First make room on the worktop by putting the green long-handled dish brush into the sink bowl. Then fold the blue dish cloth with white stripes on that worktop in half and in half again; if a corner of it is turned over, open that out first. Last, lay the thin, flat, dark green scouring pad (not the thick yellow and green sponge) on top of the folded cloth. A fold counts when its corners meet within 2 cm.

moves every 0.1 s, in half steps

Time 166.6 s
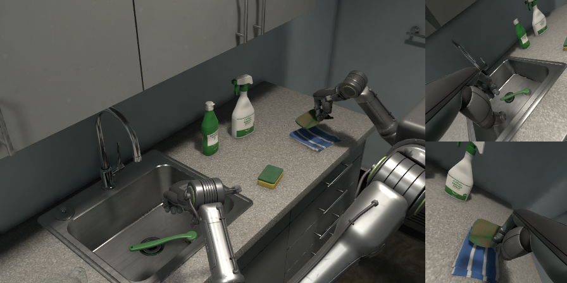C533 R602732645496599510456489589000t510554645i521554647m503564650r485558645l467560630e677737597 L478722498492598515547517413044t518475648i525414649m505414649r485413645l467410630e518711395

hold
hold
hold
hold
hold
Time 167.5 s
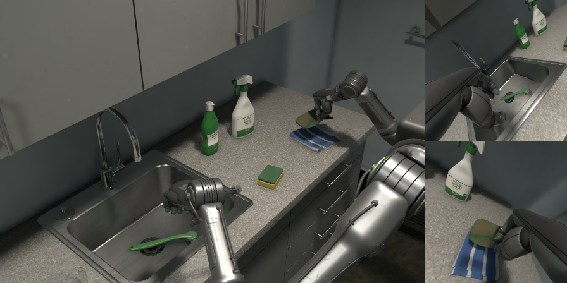C533 R602732645496599510456489589000t510554645i521554647m503564650r485558645l467560630e677737597 L478722498492598515547517413044t518475648i525414649m505414649r485413645l467410630e518711395

hold
hold
hold
hold
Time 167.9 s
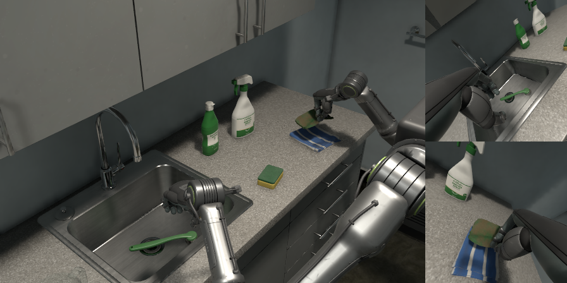C533 R602732645496599510456489589000t510554645i521554647m503564650r485558645l467560630e677737597 L478722498492598515547517413044t518475648i525414649m505414649r485413645l467410630e518711395

hold
hold
hold
hold
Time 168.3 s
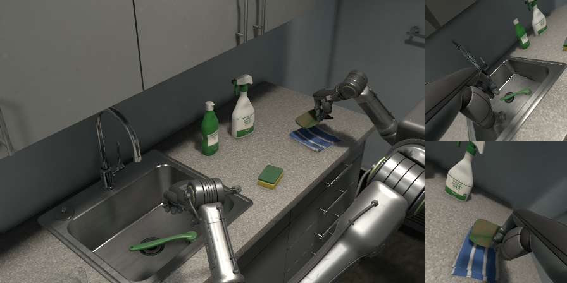C533 R602732645496599510456489589000t510554645i521554647m503564650r485558645l467560630e677737597 L478722498492598515547517413044t518475648i525414649m505414649r485413645l467410630e518711395

hold
hold
hold
R504518499
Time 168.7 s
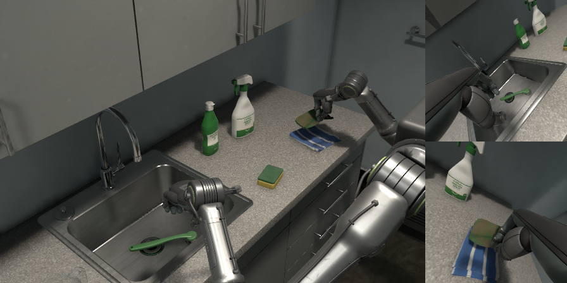C533 R602732645496599510456489589000t510554645i521554647m503564650r485558645l467560630e677737597 L478722498492598515547517413044t518475648i525414649m505414649r485413645l467410630e518711395

R508540497
R513562496
R515570495
R511568497
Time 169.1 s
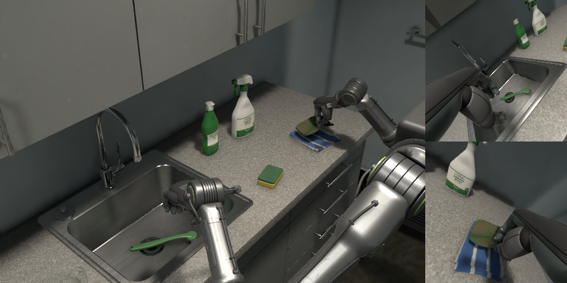C533 R603741645496599509456490589000t510554645i521554647m503564650r485558645l467560630e681741590 L478722498492598515547517413044t518475648i525414649m505414649r485413645l467410630e518711395

R507562498
R504548499
R501538499
R501522499
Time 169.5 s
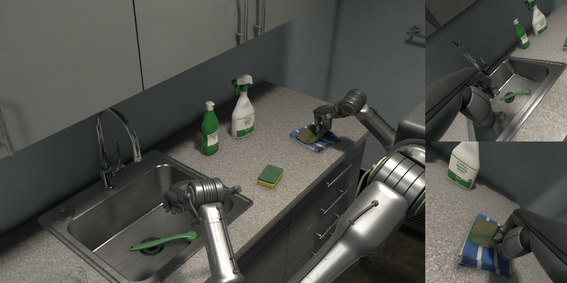C533 R603750644496599509456490589000t510554645i521554647m503564650r485558645l467560630e683745584 L478721498492598515547517413044t518475648i525414649m505414649r485413645l467410630e518711395

hold
hold
hold
hold
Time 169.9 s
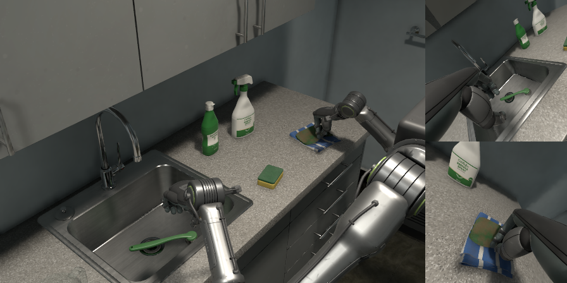C533 R603752644496599510456489589000t510554645i521554647m503564650r485558645l467560630e683745583 L478721498492598515547517413044t518475648i525414649m505414649r485413645l467410630e518711395

Rt510514495i502493497m501493496r500502500l499503500
Rt508496500i502506501m501506499r500508500l498511501
Rt506477503i502527503m500515499r500522500l499519501
Rt505474504i501529502m501518499r500525500l502519500
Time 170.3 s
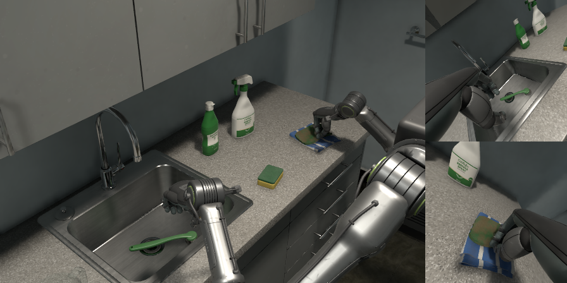C533 R603752644496599510456489589000t511553644i524555647m504568650r485563645l466567631e683745583 L478722498492598515547517413044t518475648i525414649m505414649r485413645l467410630e518711395

Rt507471503i501527501m501516498r500518500l502515499
Rt503487501i501513499m502512499l501510499
Rt501496500l500506499
Rt500502500i501502500
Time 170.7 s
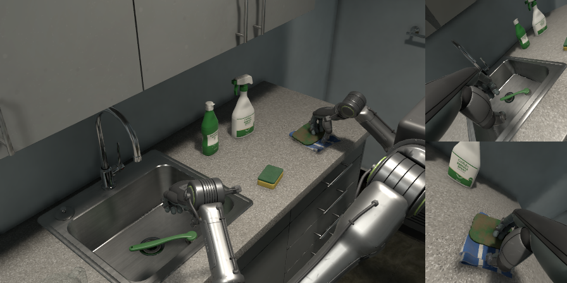C533 R603752644496599510456489589045t518524648i525586649m505589649r485585645l467587630e683745583 L478722498492598515547517413044t518475648i525414649m505414649r485413645l467410630e518711395

R504490499i500500501m500499500
R504476499m500497500
R504460499i500499501m499496501
R506452497i500499500m499496500
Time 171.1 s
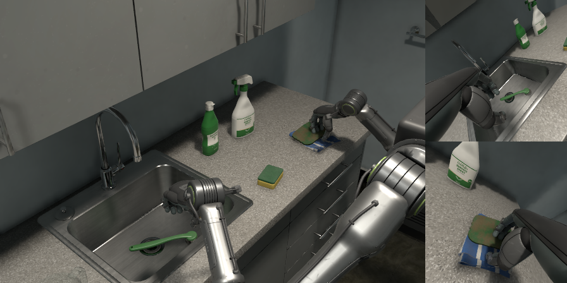C533 R603750644495599510456489589042t518527648i525585649m505588649r485585645l467588630e683744584 L478722498492598515547517413044t518475648i525414649m505414649r485413645l467410630e518711395

R506448497m499496500
R507448496
R506452497
R504462499
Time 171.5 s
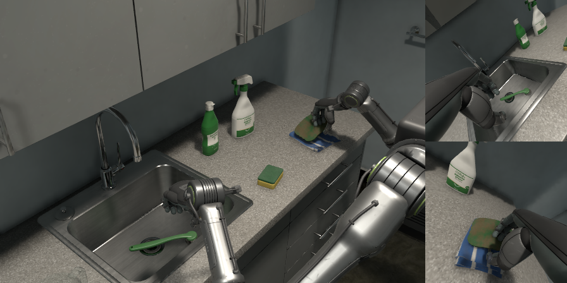C533 R604740643495599510456489589039t518527648i525584649m504584649r485585645l467588630e682741590 L478722498492598515547517413044t518475648i525414649m505414649r485413645l467410630e518711395

R504476499i500501500
Rm501500500
hold
hold
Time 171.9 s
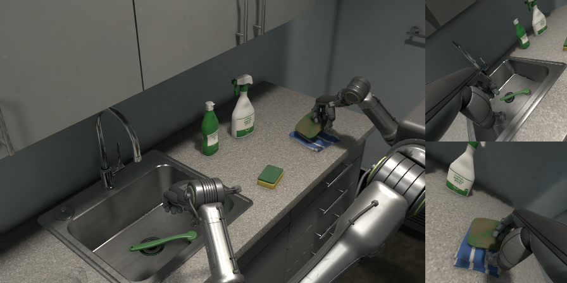C533 R604737643495599510456489589040t518527648i525584649m505584649r485585645l467588630e682740593 L478722498492598515547517413044t518475648i525414649m505414649r485413645l467410630e518711395

hold
hold
hold
hold
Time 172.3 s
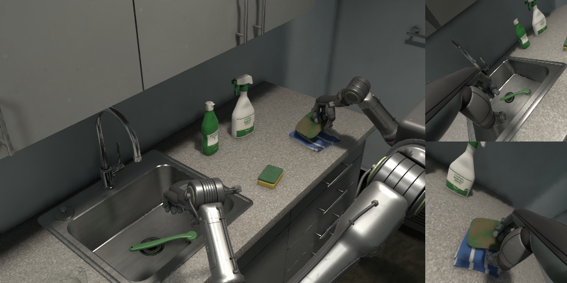C533 R604737643496599510456489589040t518527648i525584649m505584649r485585645l467588630e682740593 L478722498492598515547517413044t518475648i525414649m505414649r485413645l467410630e518711395

Rm499500499
hold
hold
hold
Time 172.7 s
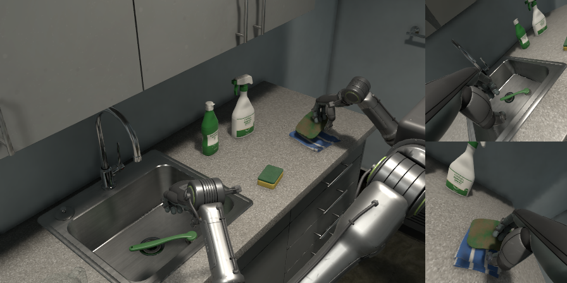C533 R604737643496599510456489589040t518527648i525584649m504585649r485585645l467588630e682740593 L478722498492598515547517413044t518475648i525414649m505414649r485413645l467410630e518711395

hold
hold
hold
Rm501499500
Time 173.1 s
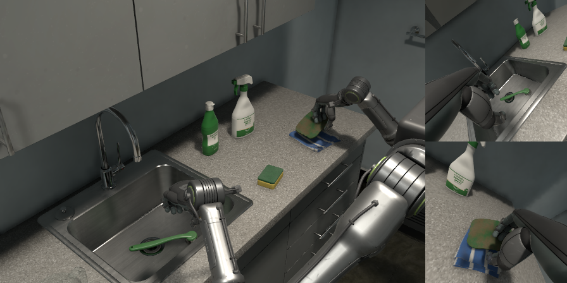C533 R604737643496599510456489589040t518527648i525584649m504585649r485585645l467588630e682740593 L478722498492598515547517413044t518475648i525414649m505414649r485413645l467410630e518711395

hold
hold
hold
hold
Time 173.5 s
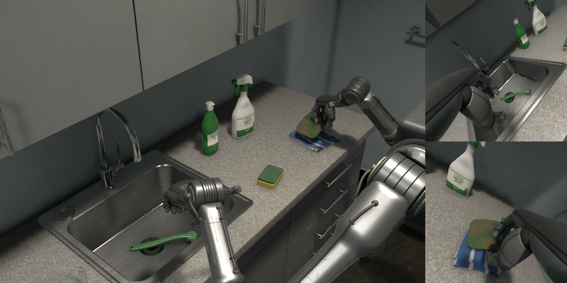C533 R604737643496599510456489589040t518527648i525584649m505585649r485585645l467588630e682740593 L478722498492598515547517413044t518475648i525414649m505414649r485413645l467410630e518711395

hold
hold
hold
hold
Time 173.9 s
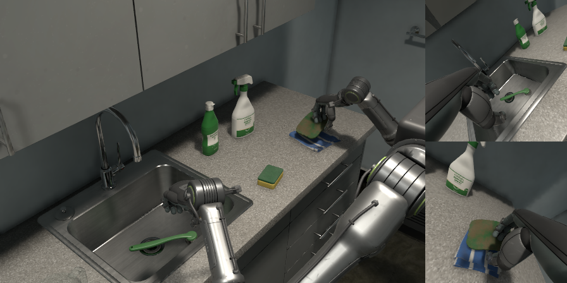C533 R604737643496599510456489589040t518527648i525584649m505585649r485585645l467588630e682740593 L478722498492598515547517413044t518475648i525414649m505414649r485413645l467410630e518711395

Rm499500500
hold
hold
hold
